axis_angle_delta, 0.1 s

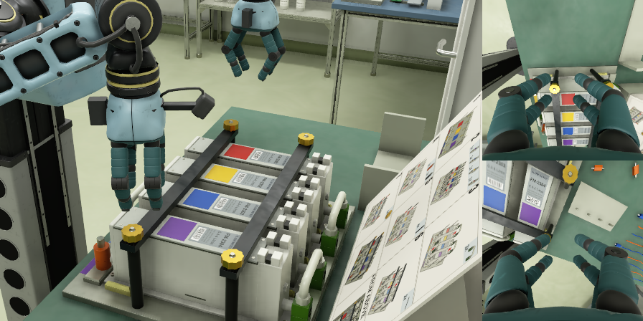R 391 -358 247, 2 0 -100, 40 -92 1, 33, tips 19 -25 131, 19 25 131, -19 25 131, -19 -24 131. L 376 109 247, 1 0 -100, 100 -4 1, 33, tips 19 24 132, 19 -24 131, -19 -25 131, -19 25 131. Base. Camera 710 -896 636, -29 82 -49, 94 35 3

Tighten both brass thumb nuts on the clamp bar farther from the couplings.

right position: -0.3 -0.1 0.2; rotation: 0.06 1.00 -0.05 0.8; gripper: 3.4; thumb: 0.0 0.0 0.0; index: 0.0 0.1 0.0; middle: 0.0 0.1 0.0; ring: 0.0 -0.1 0.0
left position: -0.3 0.1 0.1; rotation: 0.12 0.99 -0.03 0.8; gripper: 3.3; thumb: 0.0 0.0 0.0; index: 0.0 -0.1 0.0; middle: 0.0 -0.1 0.0; ring: 0.0 0.1 0.0
base: 0.0 0.0 0.0
